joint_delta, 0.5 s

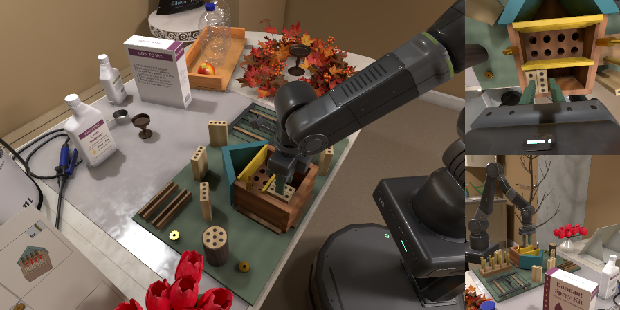R joints -2 27 100 0 52 40, 471 -51 131, 0 0 -100, -62 -79 0, 29. Torso joints 380. Camera 610 354 671, -3 -69 -73, -100 7 -2

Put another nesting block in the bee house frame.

R500487464500550533507
